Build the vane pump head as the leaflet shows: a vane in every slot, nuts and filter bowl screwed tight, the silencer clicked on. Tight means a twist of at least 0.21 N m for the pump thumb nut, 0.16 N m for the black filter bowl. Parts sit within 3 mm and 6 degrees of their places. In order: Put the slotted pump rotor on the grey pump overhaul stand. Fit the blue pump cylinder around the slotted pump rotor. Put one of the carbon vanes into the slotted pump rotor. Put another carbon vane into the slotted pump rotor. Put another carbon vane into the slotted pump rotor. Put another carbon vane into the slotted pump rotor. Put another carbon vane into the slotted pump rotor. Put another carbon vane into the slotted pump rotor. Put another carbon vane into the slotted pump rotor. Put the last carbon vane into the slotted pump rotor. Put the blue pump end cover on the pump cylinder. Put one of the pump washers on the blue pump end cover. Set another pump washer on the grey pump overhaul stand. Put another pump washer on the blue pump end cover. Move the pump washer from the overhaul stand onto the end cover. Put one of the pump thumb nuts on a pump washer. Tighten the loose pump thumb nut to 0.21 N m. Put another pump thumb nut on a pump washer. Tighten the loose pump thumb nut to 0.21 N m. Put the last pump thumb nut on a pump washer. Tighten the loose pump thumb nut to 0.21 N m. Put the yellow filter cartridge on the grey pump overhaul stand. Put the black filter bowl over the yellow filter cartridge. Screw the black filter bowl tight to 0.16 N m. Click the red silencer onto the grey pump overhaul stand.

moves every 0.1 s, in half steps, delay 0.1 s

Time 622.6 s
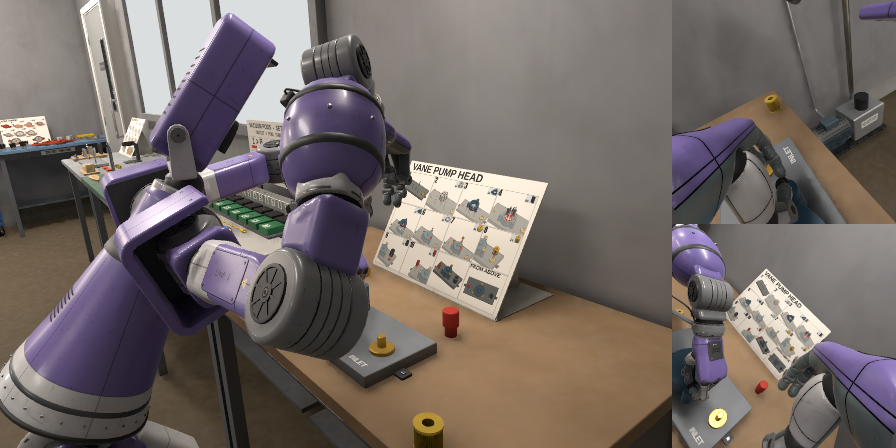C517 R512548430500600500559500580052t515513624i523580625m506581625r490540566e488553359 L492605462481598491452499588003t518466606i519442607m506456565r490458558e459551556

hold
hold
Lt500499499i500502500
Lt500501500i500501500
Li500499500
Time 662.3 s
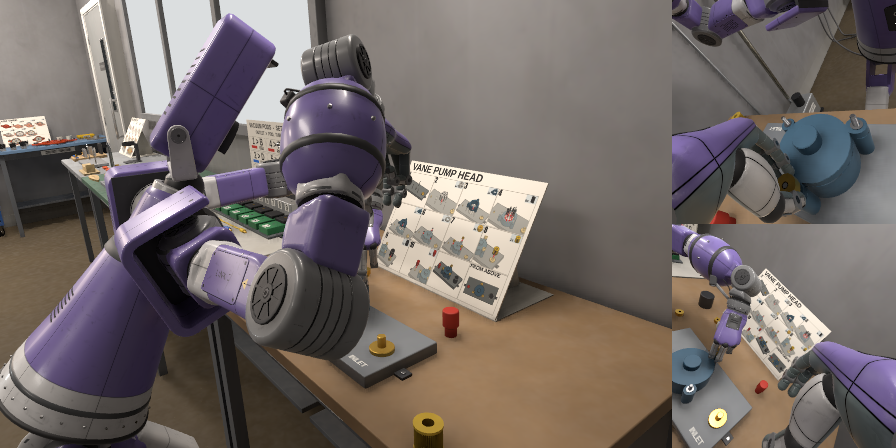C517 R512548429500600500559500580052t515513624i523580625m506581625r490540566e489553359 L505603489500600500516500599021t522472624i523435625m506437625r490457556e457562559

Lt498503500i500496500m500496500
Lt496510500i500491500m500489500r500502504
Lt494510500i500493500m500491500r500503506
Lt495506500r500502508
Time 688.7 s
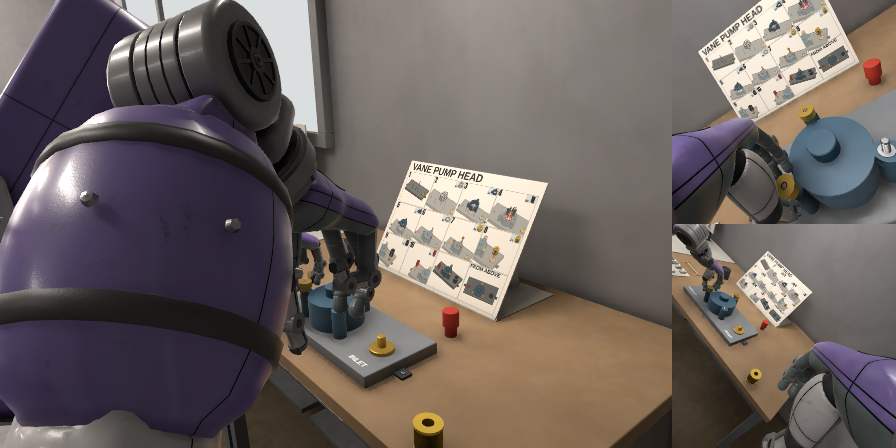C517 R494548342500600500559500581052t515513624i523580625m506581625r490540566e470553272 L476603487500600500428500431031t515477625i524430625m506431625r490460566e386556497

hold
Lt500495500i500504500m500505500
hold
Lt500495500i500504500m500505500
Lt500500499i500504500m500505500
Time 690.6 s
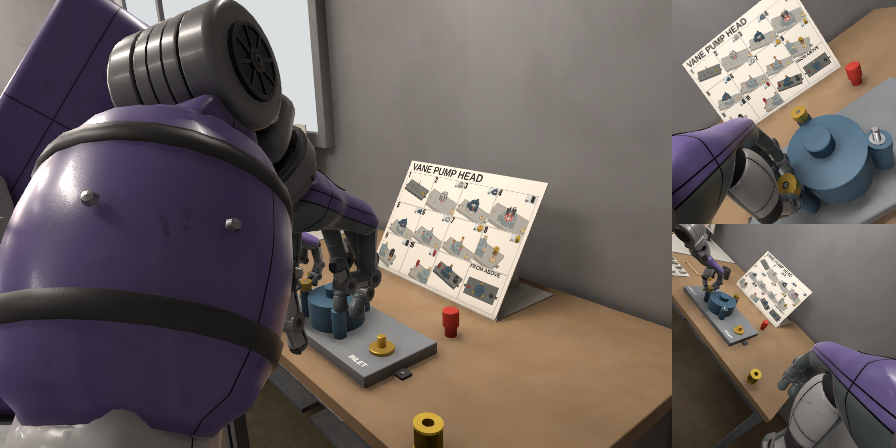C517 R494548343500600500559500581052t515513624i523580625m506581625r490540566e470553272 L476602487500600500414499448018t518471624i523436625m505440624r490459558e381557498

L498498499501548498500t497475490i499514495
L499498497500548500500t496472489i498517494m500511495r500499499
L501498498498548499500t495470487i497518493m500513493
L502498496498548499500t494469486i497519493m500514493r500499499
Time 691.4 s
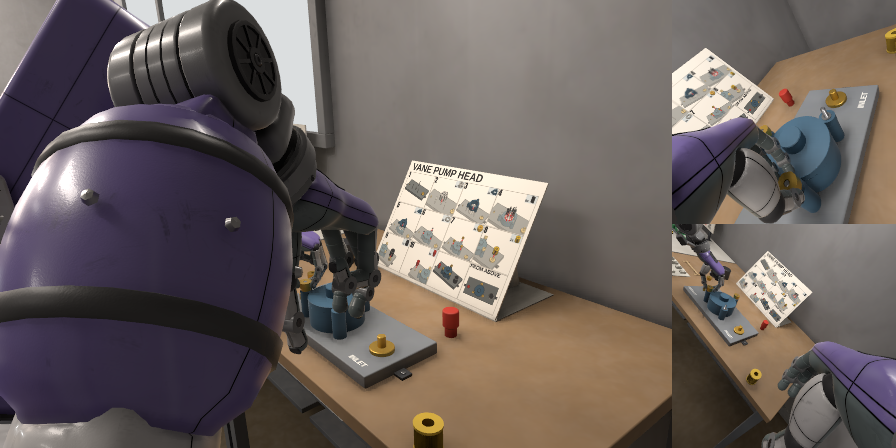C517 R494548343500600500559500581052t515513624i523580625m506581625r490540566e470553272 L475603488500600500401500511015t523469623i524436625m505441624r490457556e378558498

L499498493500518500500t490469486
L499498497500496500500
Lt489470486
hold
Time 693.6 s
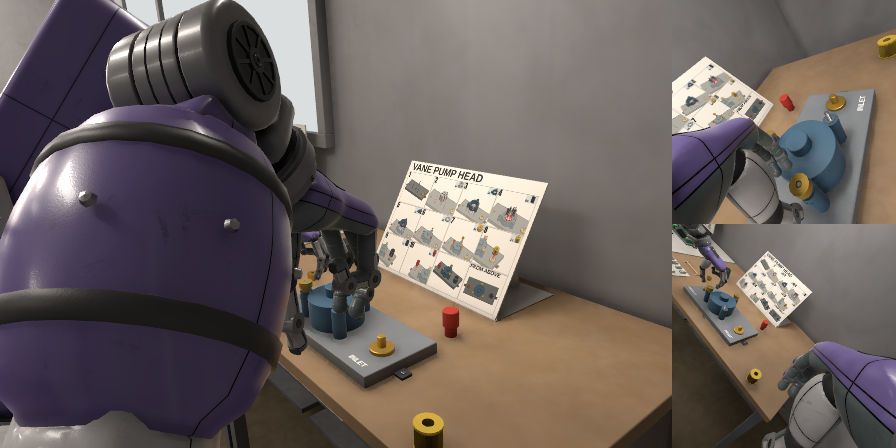C517 R494548342500600500559500581052t515513624i523580625m506581625r490540566e470553272 L475598493501600500400501506039t515481624i524426626m506426625r490460566e377558498

L500506575500464500500
L500506575500462500500
L499508571502462501500e506496500
L497512572502462501500e506492500
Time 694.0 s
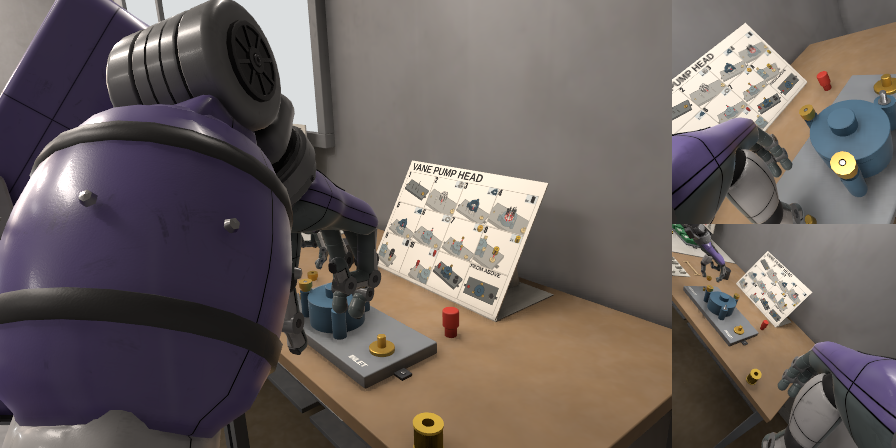C517 R494548342500600500559500581052t515513624i523580625m506581625r490540566e470553272 L475600508501600499402501480039t515481624i524426626m506426625r490460566e377558498

L497514572502462501500
L497514570500462500500
L498512568500462500500
L499512566502462501500
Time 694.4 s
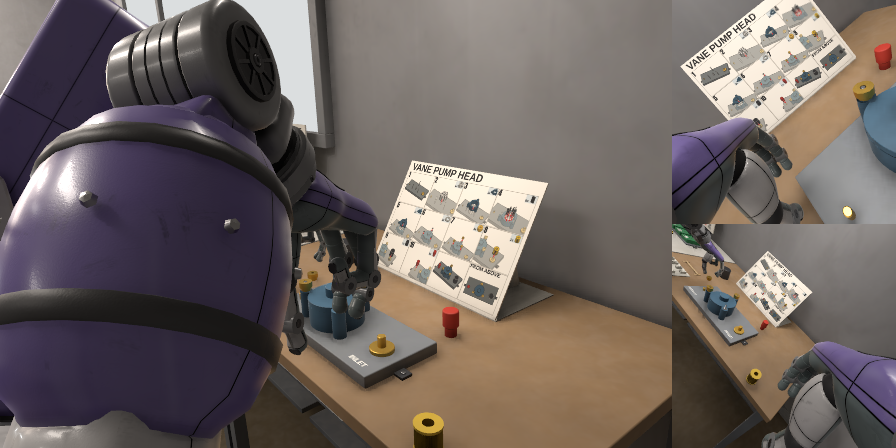C517 R494548342500600500559500581052t515513624i523580625m506581625r490540566e470553272 L475602523500600499411500454039t515481624i524426626m506426625r490460566e380558498

L501516567502462501500
L501520567502464501500
L499526566500464500500
L497534561500462500500
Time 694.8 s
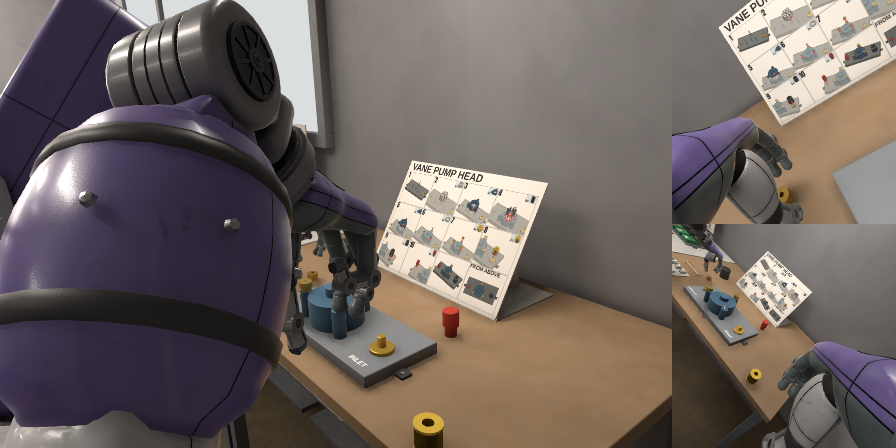C517 R494548342500600500559500581052t515513624i523580625m506581625r490540566e470553272 L475606538500600499427499431039t515481624i524426626m506426625r490460566e386559497

L497542550502464501500
L500546532502472501500
L502544516502482501500
L504526506
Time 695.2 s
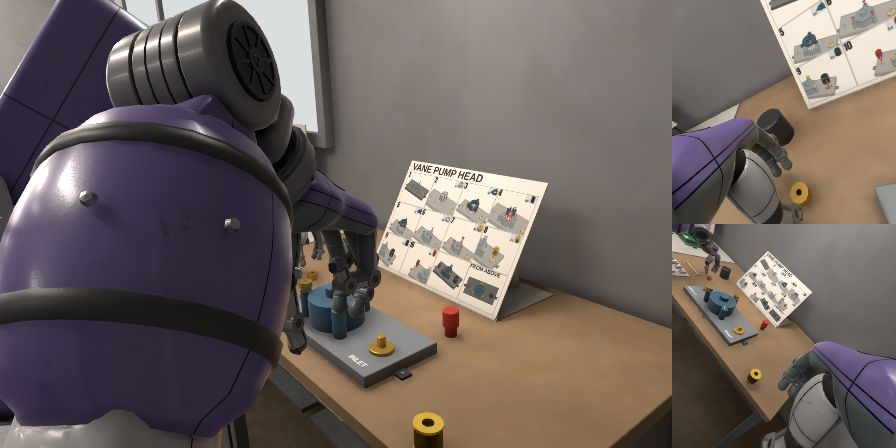C517 R494548342500600500559500581052t515513624i523580625m506581625r490540566e470553272 L474615547500600499445499416039t515481624i524426626m506426625r490460566e392562496

Le503498499
L501500498
hold
hold
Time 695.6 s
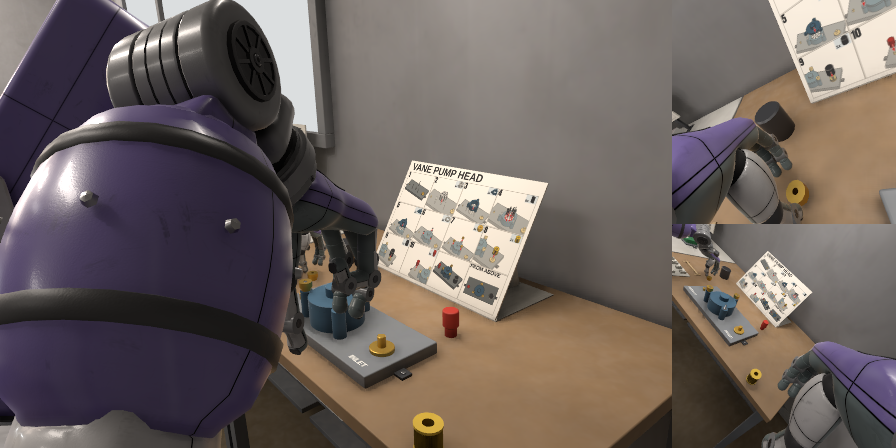C517 R494548342500600500559500581052t515513624i523580625m506581625r490540566e470553272 L474617547500600500447500415039t515481624i524426626m506426625r490460566e392562496

L503518503500498500500
L505532504500496500500
L503536503
L501526503
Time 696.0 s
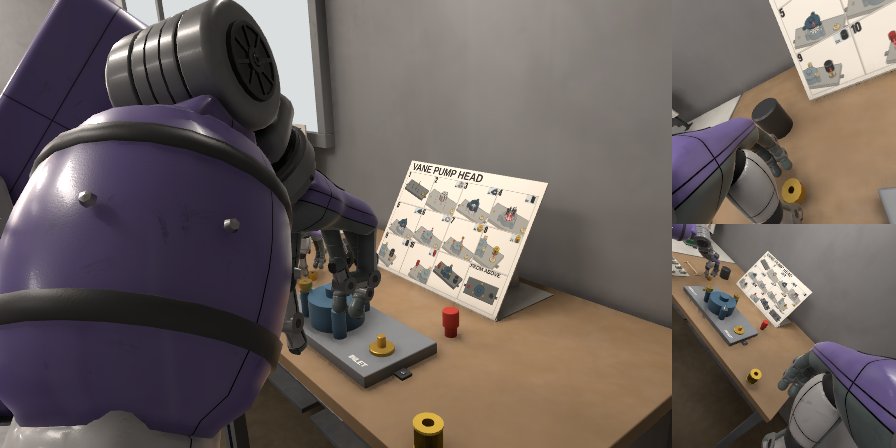C517 R494548342500600500559500581052t515513624i523580625m506581625r490540566e470553272 L475621548499600500448499415039t515481624i524426626m506426625r490460566e394564496

L500516500
hold
hold
hold
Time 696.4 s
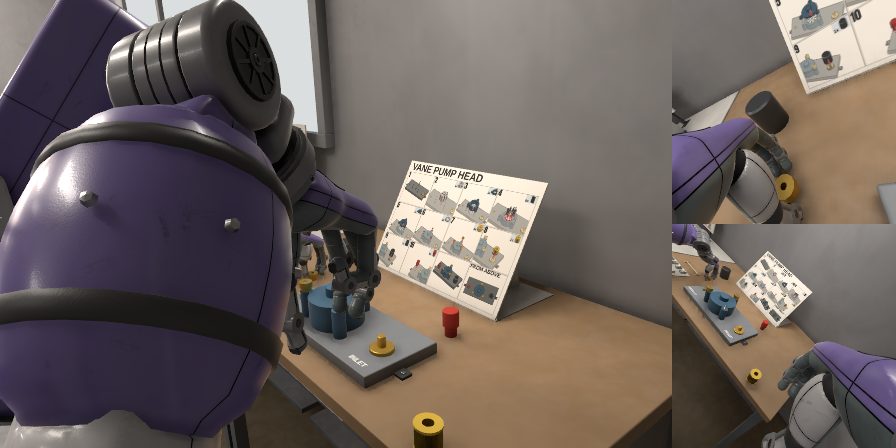C517 R494548342500600500559500581052t515513624i523580625m506581625r490540566e470553272 L475624548500600500448500415039t515481624i524426626m506426625r490460566e394565496

Lt500498500i500503500m500502500
Lt500496500i500506500m500505500
hold
Lt500497500i500506500m500505500
Lt500497500i500506500m500505500
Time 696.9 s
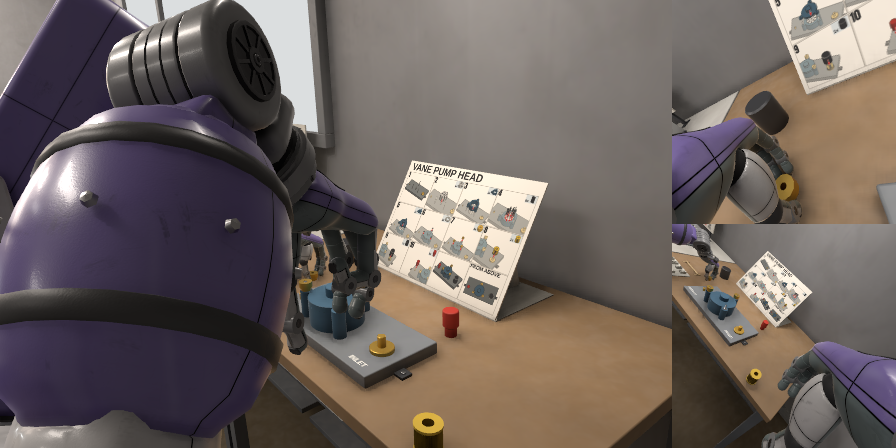C517 R494548342500600500559500581052t515513624i523580625m506581625r490540566e470553272 L475624548500600500448500415030t515477624i524432626m506431625r490460566e394565496

Lt500497500i500506500m500505500
Lt500497500i500506500m500505500
Lt500496500i500506500m500505500
Lt500501500i500501499m500505500
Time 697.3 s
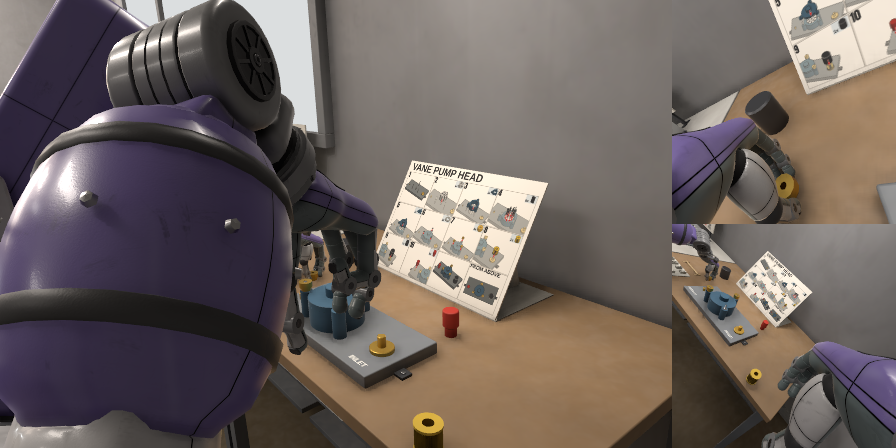C517 R494548342500600500559500581052t515513624i523580625m506581625r490540566e470553272 L475624548500600500448500415023t515475624i524438626m506437625r490460566e394565496

Lt500497500i499503499m500501500
Lt501490498i499506498m500503498r500500499
Lt501483496i498508498m500505497r500500497
L500498500t502481495i498509497m500507497
L500482500i498510497r500500497
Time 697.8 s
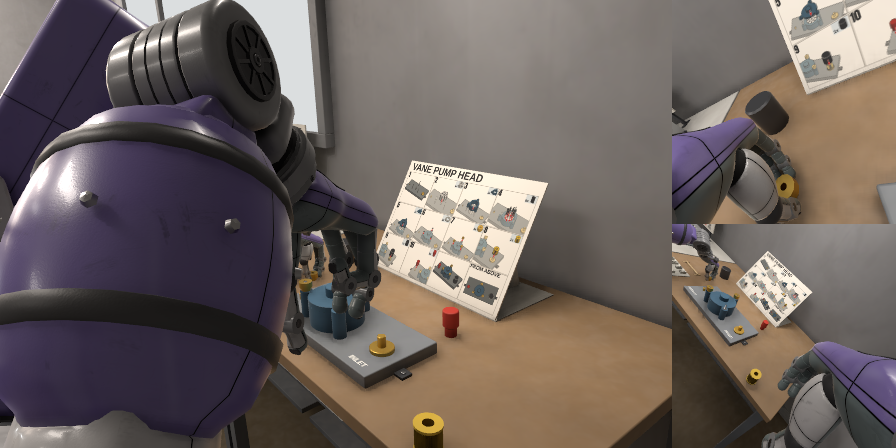C517 R494548342500600500559500581052t515513624i523580625m506581625r490540566e470553272 L475624548500600500448500415020t515474624i524439626m506438625r490460564e394565496

L498460499501504498500m499508497r500500497
L499438493501510498500
L500422485500514500500t502482495r500500497e481468503
L505412472499520502500e482464501
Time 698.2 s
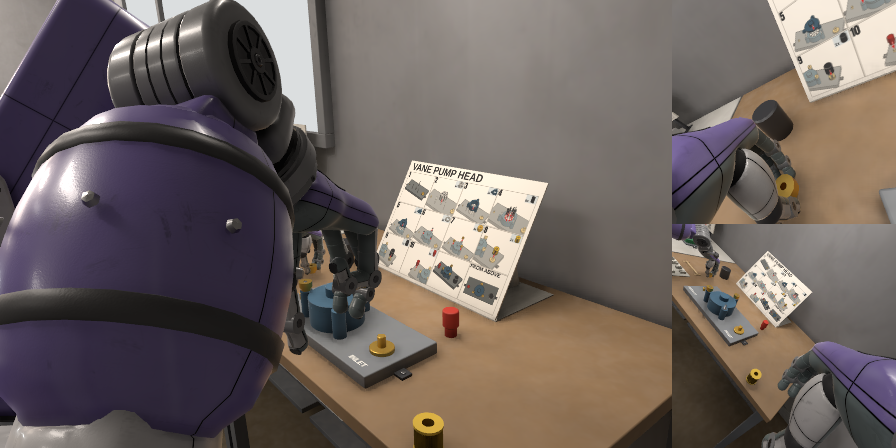C517 R494548342500600500559500581052t515513624i523580625m506581625r490540566e471553272 L475615547500600500444500417020t515474624i524440626m506439625r490460561e391561497

L507408457499522502500m500507497r500499497e480462501
L511414435498524499500
L516430418498524499500
L517456405500524500500r500499499
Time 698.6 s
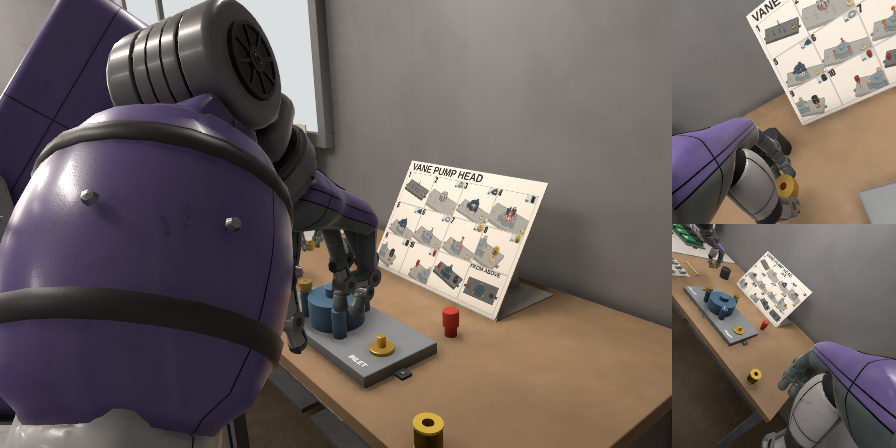C517 R494547342500600500559500581052t515513624i523580625m506581625r490540566e470553272 L477597536500600500432500427020t515474624i524440626m506439625r490459557e387554497

L520472398500524500500
L520488392499524502500e494490498
L520496392497524501500r499499499
L523498391497524501500
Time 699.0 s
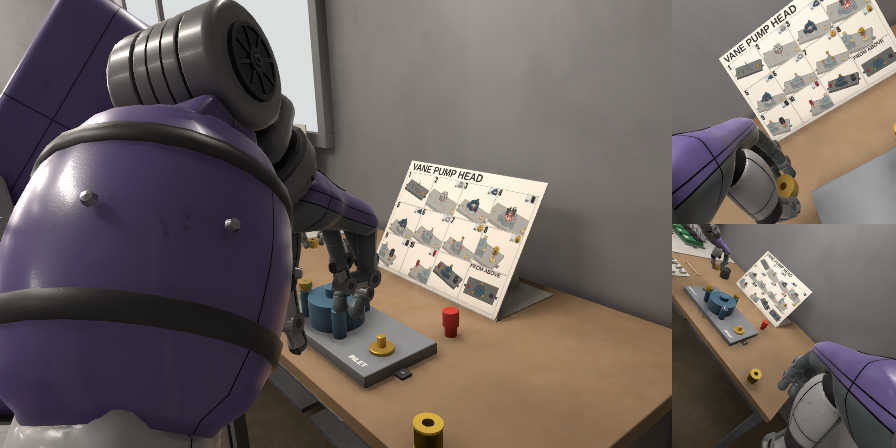C517 R494547342500600500559500581052t515513624i523580625m506581625r490540566e470553272 L481592515500600501420500440020t515474624i524440626m506439625r490458557e386553497

L523500391498524499500
L525498389500524500500e526492495
L526498392499524502500e533488494
L525500391497524501500e537494493
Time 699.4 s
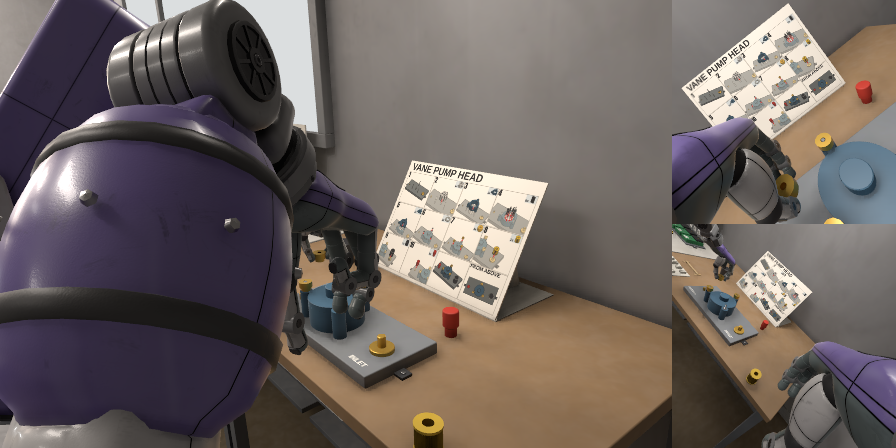C517 R494548342500600500559500581052t515513624i523580625m506581625r490540566e470553272 L485591492500600501411500455020t515474624i524440626m506439625r489457556e391551496

L519504394498524499500e538496492
L519506400498522499500e538496492
L519510415500520500500e539496490
L517522438500516500500
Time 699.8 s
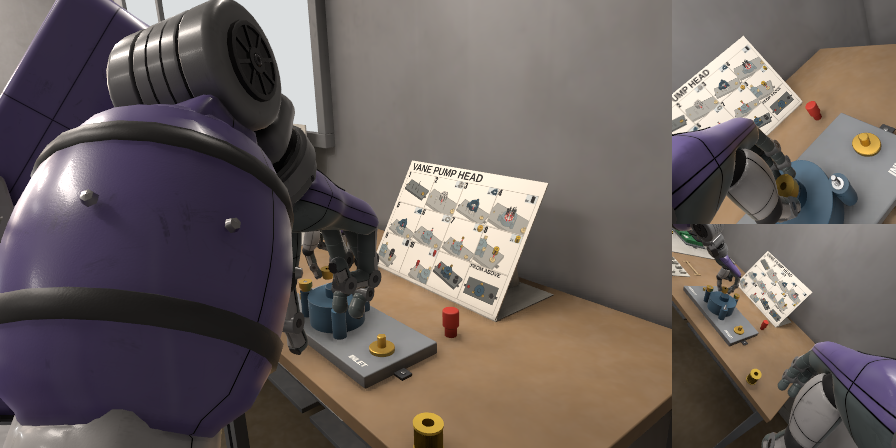C517 R494547342500600500559500581052t515513624i523580625m506581625r490540566e470552271 L490592470500600500405500470019t515473624i524440626m506438625r489457556e399550494

L509532461500510500500
L503522482498504499500
L500508494
hold
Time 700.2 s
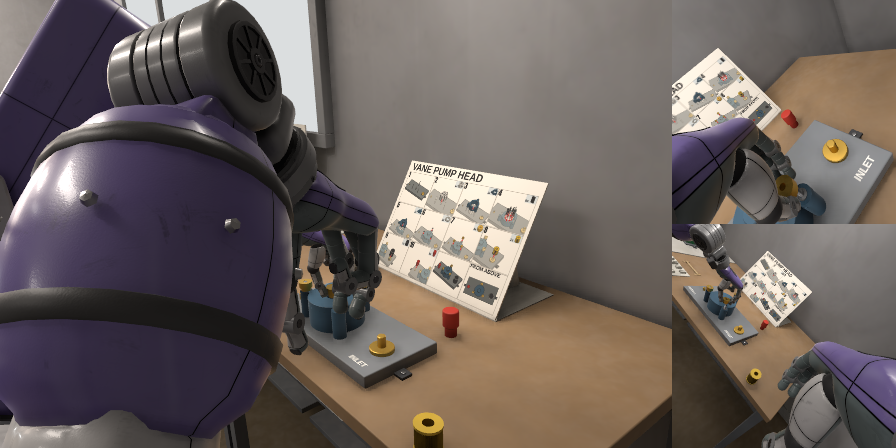C517 R494548342500600500559500581052t515513624i523580625m506581625r490540566e470553271 L492597463500600500403500476019t515473624i524440626m506438625r489457556e401552494

hold
L504504500503500499500
L508506497
L506504496503500499500
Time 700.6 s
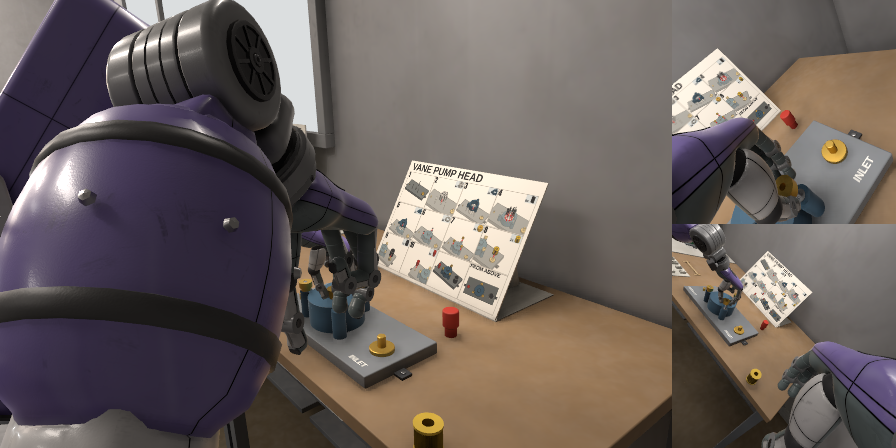C517 R494548342500600500559500581052t515513624i523580625m506581625r490540566e470553271 L492598462501600501403501476019t515473624i524440626m506438625r489457556e402553494

hold
L500500500
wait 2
L502500501501500498500
L502502501500500496500
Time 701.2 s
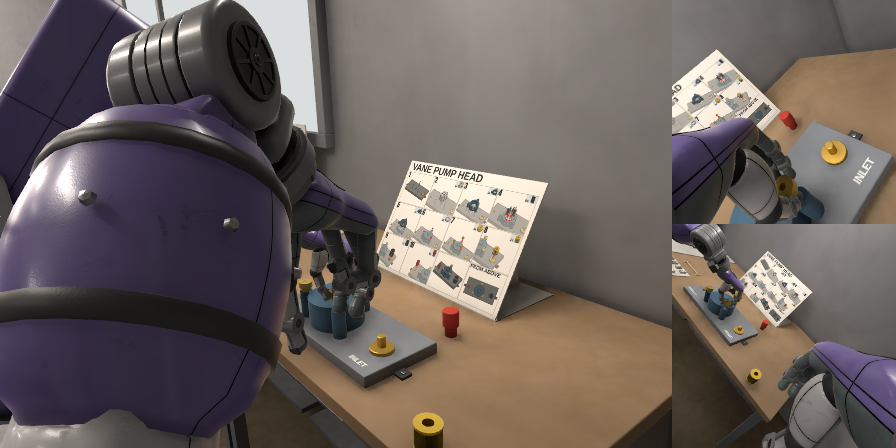C517 R494548342500600500559500581052t515513624i523580625m506581625r490540566e470553271 L493598462501600502403502476019t515473624i524440626m506438625r489457556e403553493

L501506503
L500508500
L500508500
L500508500
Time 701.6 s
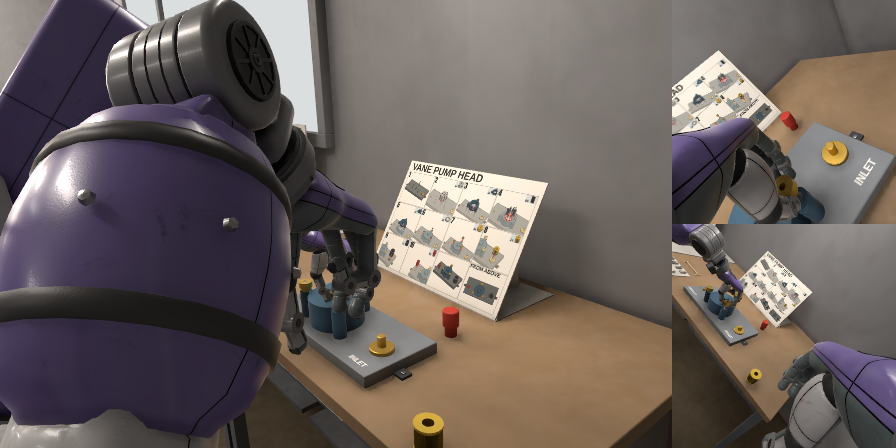C517 R494548342500600500559500581052t515513624i523580625m506581625r490540566e470553271 L493599462503600501403503476019t515473624i524441626m506438625r489457556e402554494

L502508501
L501506498
L501506498
L500506500
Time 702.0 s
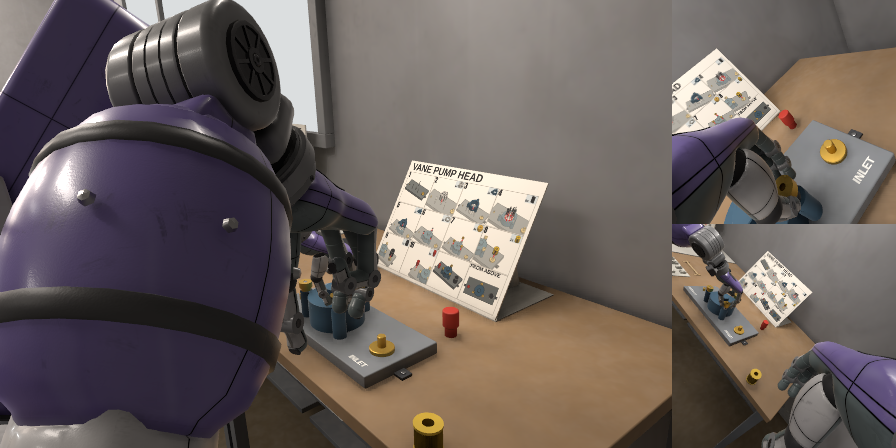C517 R494548342500600500559500581052t515513624i523580625m506581625r490540566e470553271 L493601462503600501403503476019t515473624i524441626m506438625r489457556e402554494

L502506501
L502504501
L501504498
L501504498
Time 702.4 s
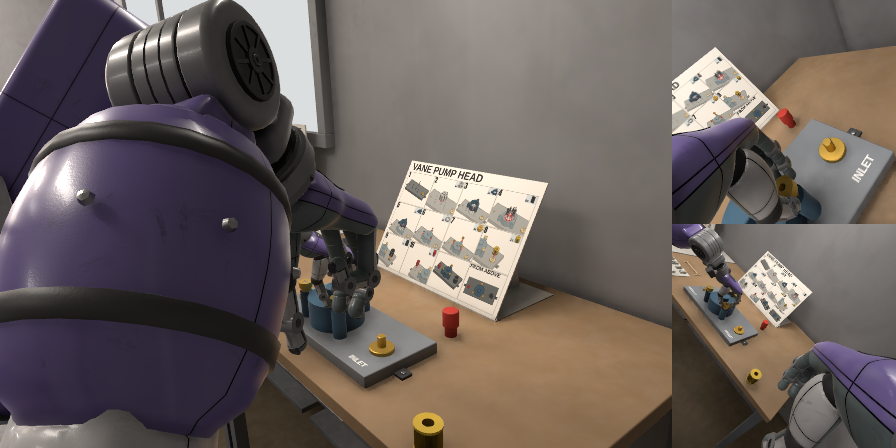C517 R494547342500600500559500581052t515513624i523580625m506581625r490540566e470553271 L493602462503600501403503476019t515473624i524441625m506439625r489457556e402555494

L501504498
hold
L503500499
hold
hold
Li499507498
hold
hold
L500500500
hold
hold
hold
L500500500
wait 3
Lt501487497i499506498m500506498
Lt500495499i500502499m500502499
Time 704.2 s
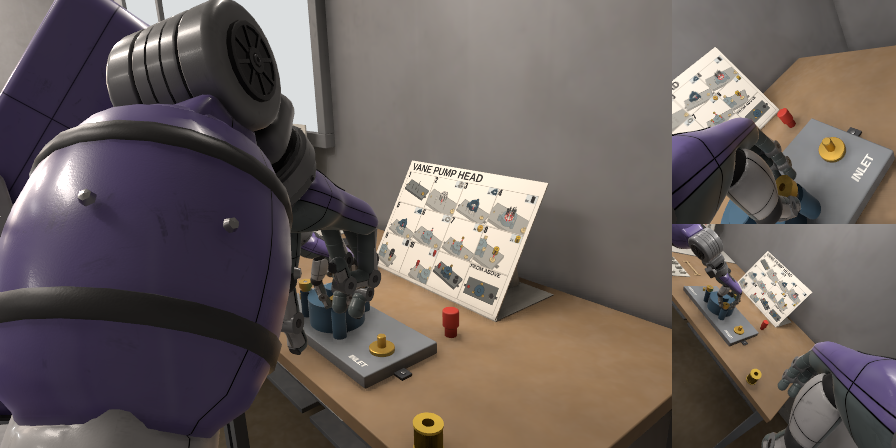C517 R494548342500600500559500581052t515513624i523580625m506581625r490540566e470553271 L493602462503600501403503476021t515475624i524440626m506437625r489457556e402555494

Lt500501500i500499500m500499500
Lt500501500i500499500m500499500
Lt500502500i500498500m500498500
Lt500502500i500498500m500498500
Lt500505500i500493500m500494500r500501502
Lt500504500i499491500r500501505
Lt500501500r501503506
Lt500497500r501502506
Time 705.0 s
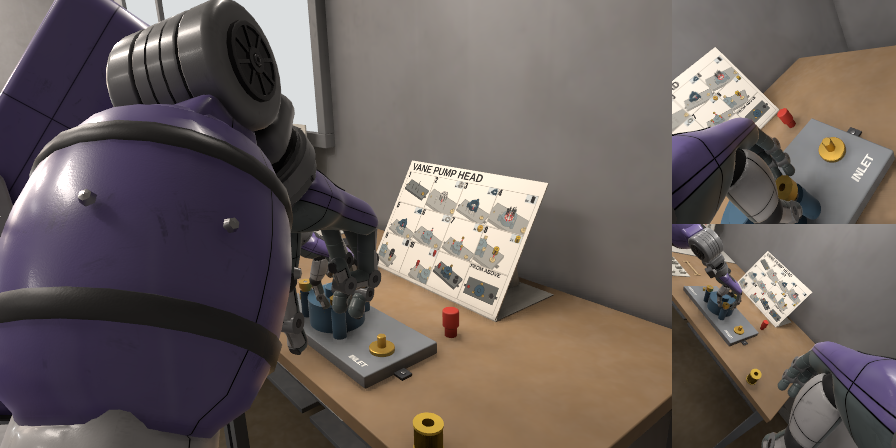C517 R494548342500600500559500581052t515513624i523580625m506581625r490540566e470553271 L493602462503600501403503476033t515479624i524432626m506431625r489458559e402555494

L499500502i500499500r501501505
L492500514498500504500
L483498526498500506500r500500502
L470498527
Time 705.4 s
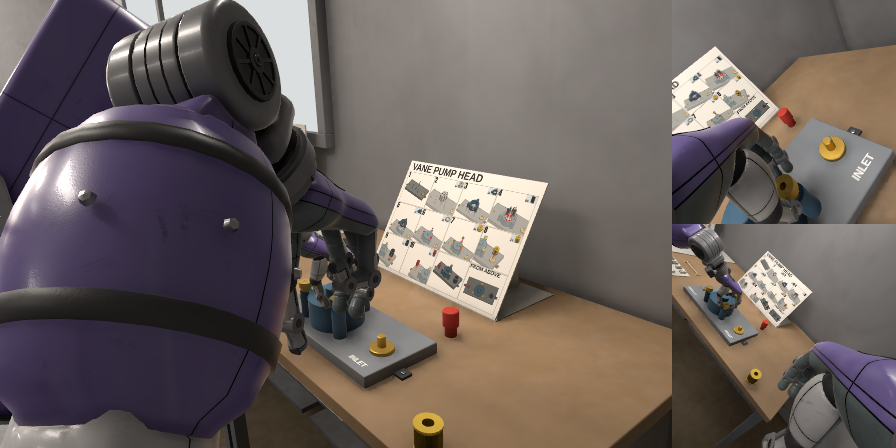C517 R494548342500600500559500581052t515513624i523580625m506581625r490540566e470553271 L492602464501600501403501476031t515476624i524430626m506431625r490460565e400555494

L463502511499500502500
L480502464i500502499
L507502423i499508499
L547502437i500514498e572492477
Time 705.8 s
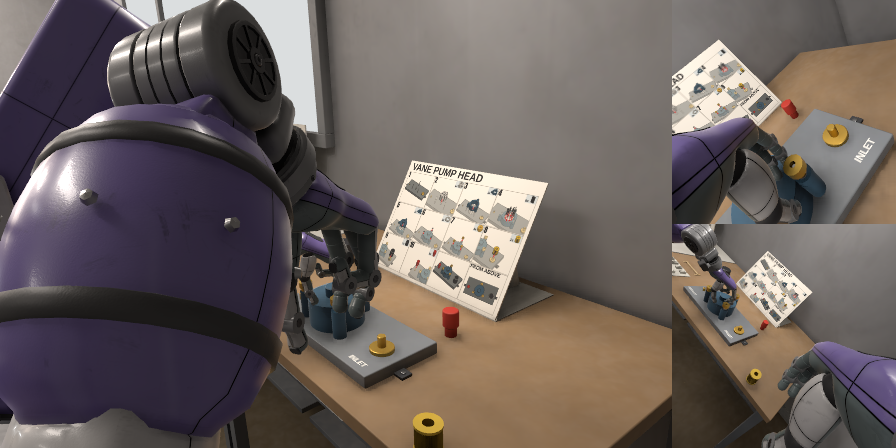C517 R494547343500600500559500581052t515513624i523580625m506581625r490540566e470553272 L488602463501600501403501475038t515476624i524418626m505429626r490460566e400555495

L568504482i499514498e563492478
L542502550i500503499m501507498
L494504584i500498500m501501499
L447502563i500497501
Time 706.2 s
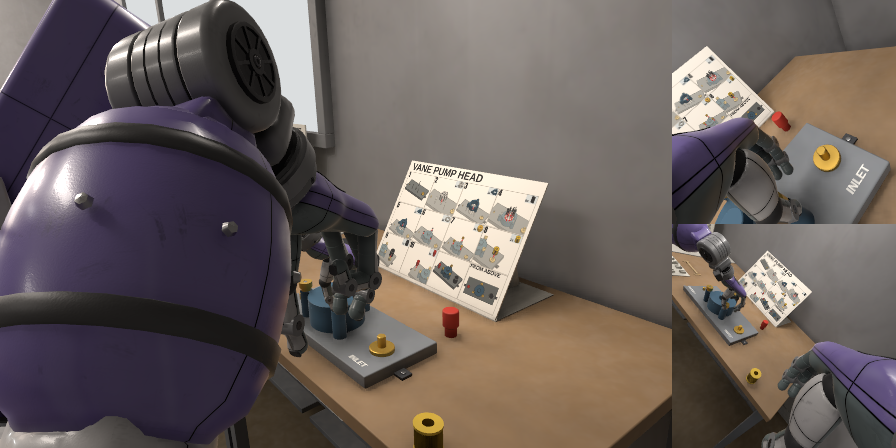C517 R494548342500600500559499581052t515513624i523580625m506581625r490540566e470553271 L497602462499600500403499477034t524481625i523433624m506431625r490460566e404555493

L428500514t489491499m500499501
L458498444
L506494412t500499500e546488486
L554494427e576488477
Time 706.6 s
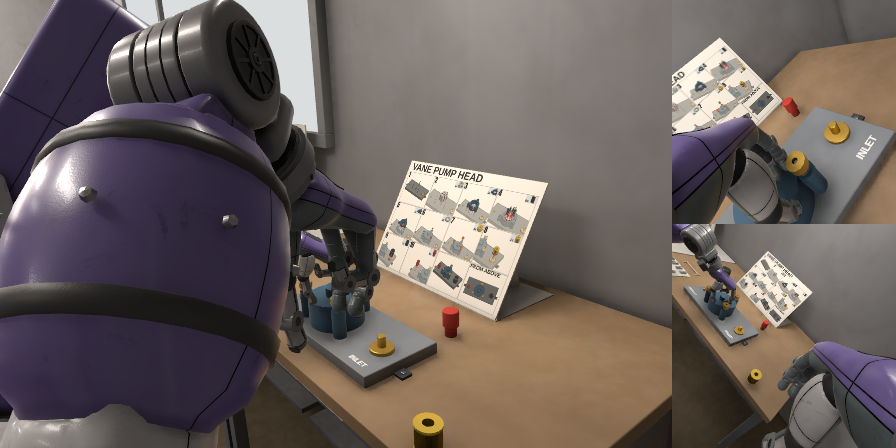C517 R494547343500600500559500581052t515513624i523580625m506581625r490540566e470552272 L487602464501600501403501474037t514476624i521417627m506430626r490460566e399555495

L575496470i501516498m501505498e570494477
L550496546i500504499m501507498e520504493
L500498584i501500500m501501499e464506514
L446500564i500498500m501500500e428500523
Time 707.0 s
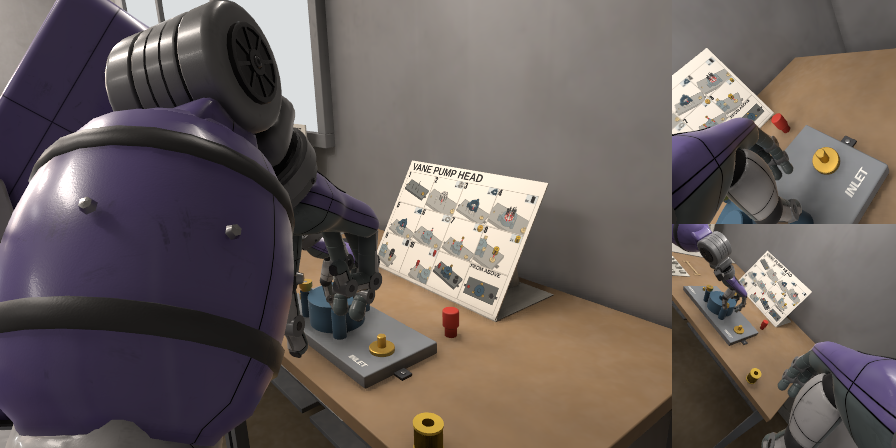C517 R494547342500600501559499581052t515513624i523580625m506581625r490540566e470553271 L498601462500600500403499477032t524478625i523432625m506431625r490460566e405555493

Re498498499 L419502519t488495499
L455502452t492494499i500499500
L507508414t498498499e543498489
L555504429t499500500i501509499e574490478
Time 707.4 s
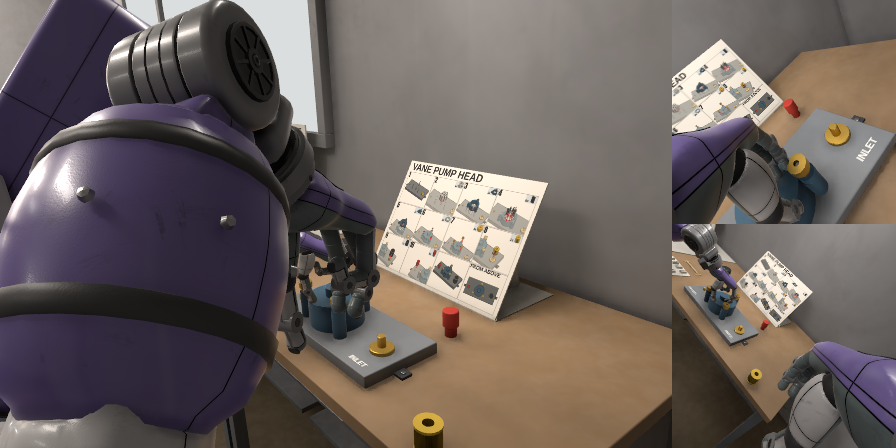C517 R493547343500600500559500581052t515513624i523580625m506581625r490540566e470553272 L487601464501600501403501474038t515476624i522418626m506430625r490460566e399555495

L573502474i500514499m501505499
L548498552i500503500m500506499
L499500588m500501500
L447502563t496499500i500498500
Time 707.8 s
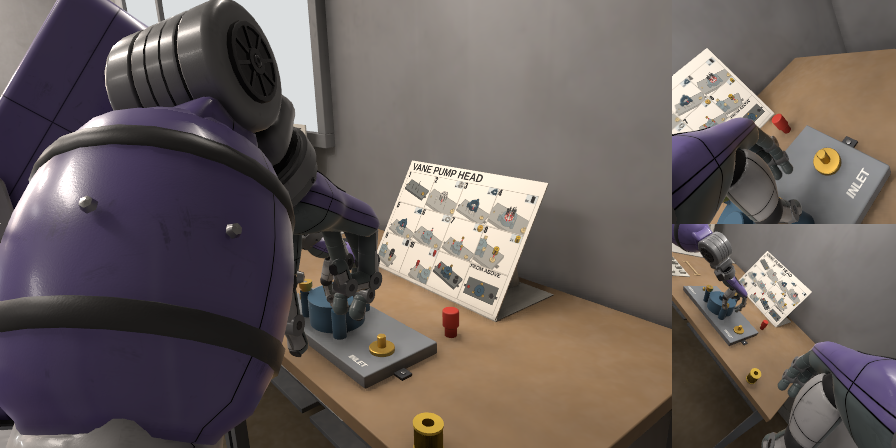C517 R494548342500600501559499581052t515513624i523580625m506581625r490540566e471553272 L498601462500600500403500477033t526479624i523432625m506431625r490460566e405555493

L422502516t485494500e426502522
L452504448t491492499i500499500e481494503
L500504414t498498500e542492487
L552508426t500499500i501509499e574498478
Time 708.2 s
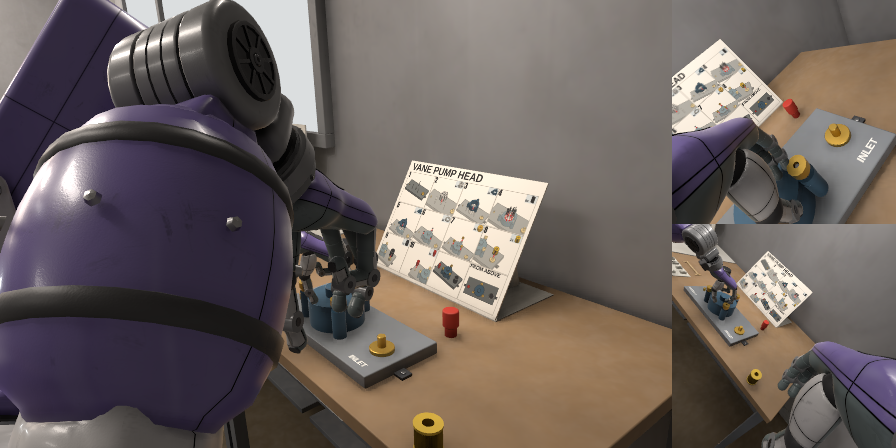C517 R493547343501600500559500581052t515513624i523580625m506581625r490540566e470552271 L488601464501600501403501474037t514476624i522418626m506430625r490460566e400554495

L570512472i500513499m501506499e567506478
L545502549t501500500i500503500m501505499e512504496
L495500587i501500500e460500514
L444496564i500498500m501500500
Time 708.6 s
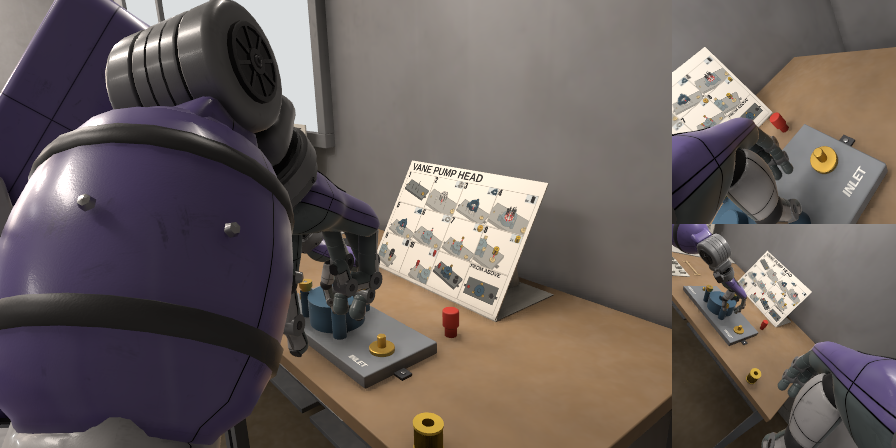C517 R494548342500600500559500581052t515513624i523580625m506581625r490540566e470552271 L498603462500600500403500477031t524478625i523432625m506430625r490460566e405555493

L417496518
L449502451t493495499
L501500418t498499500
L553502433i502512499
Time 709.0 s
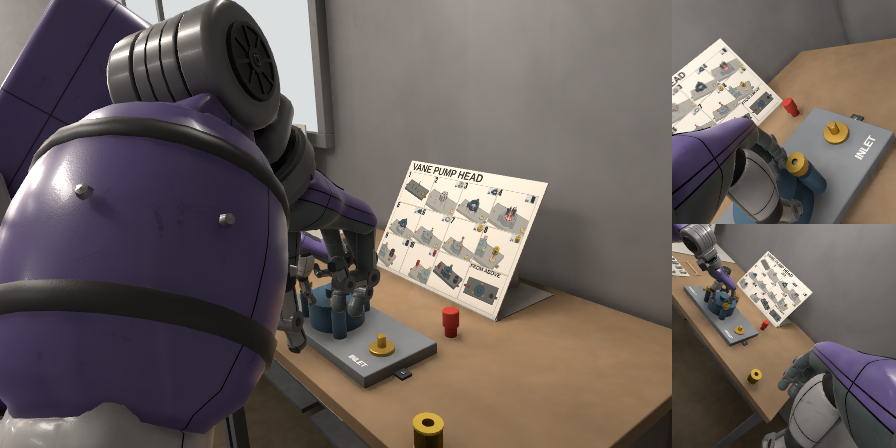C517 R494547343500600500559500581052t515513624i523580625m506581625r490540566e470552271 L487602464501600501403501474039t514476624i521415626m506430625r490460566e399555495

L574504476t501500500i501518498m501504499e570496477
L544500546i500506499m501509498e515496495
L493496581i501500500m500502500e457500515
L446498558i500497501
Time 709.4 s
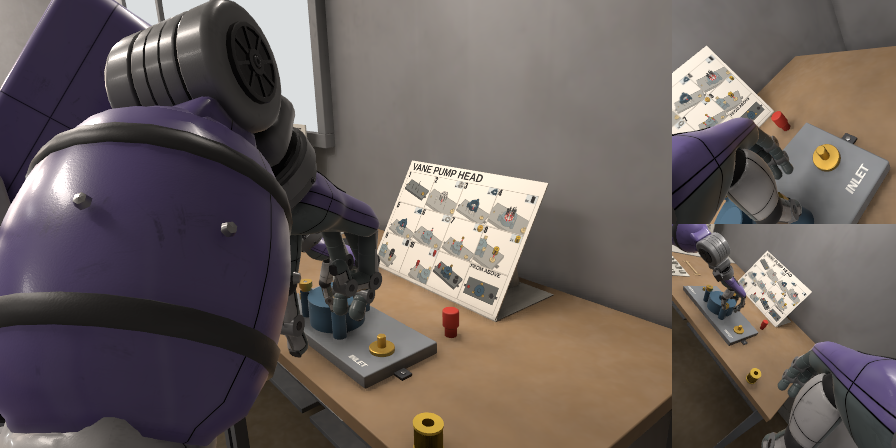C517 R494548342500600501559499581052t515513624i523580625m506581625r490540566e470553271 L496602462500600500403499476033t524480625i524433625m506431625r490460566e404555493

L428500512t491493499m500499500
L460502445t497497499
L507498414t499499500
L552502430i502511498e574492478
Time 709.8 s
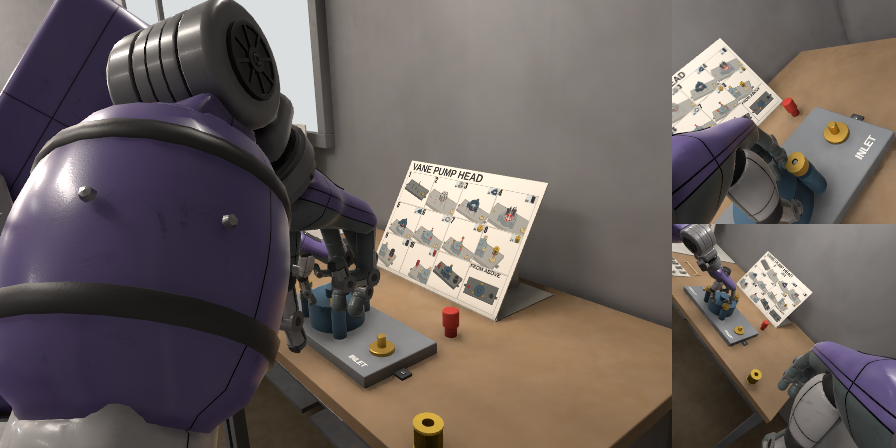C517 R494547343500600500559500581052t515513624i523580625m506581625r490540566e470552272 L487602464501600501403501474039t515476624i521416627m506430625r490460566e399556495

L573504476i501516498m501506499e565498479
L546502547i500505499m501508498e515502495
L499502584i500500501m501502500e462502513
Re500500500 L449502563i500498501m501500500
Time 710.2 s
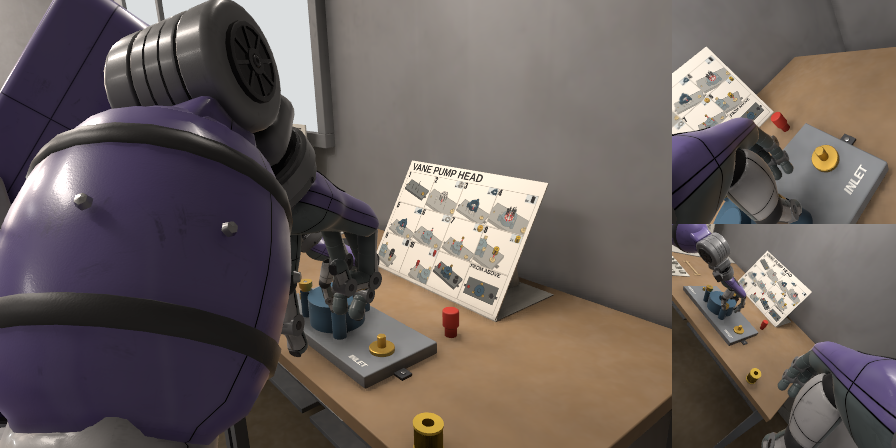C517 R494548342500600500559499581052t515513624i523580625m506581625r490540566e470552271 L497602462500600500403500477033t523479625i524433625m506431625r490460566e404555493

L428502518t491493499
L453508451t496495499
L503502417t499499500e539492490
L550502430i501510498e571490479
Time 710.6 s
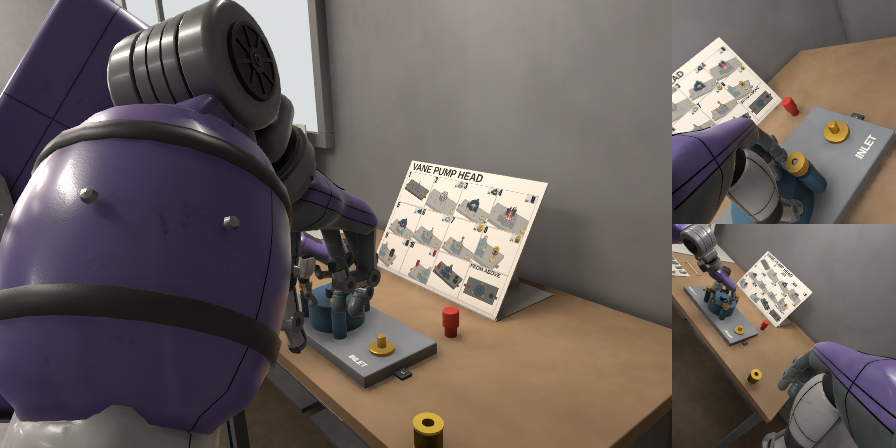C517 R494547343500600500559500581052t515513624i523580625m506581625r490540566e470553272 L487603464501600501403501474038t515476624i522417627m506430625r490460566e399556495

L573498476i500516498m501504499
L548496547i500505499m501508498
L500496584i501500500m500502500
L451496562i500498500
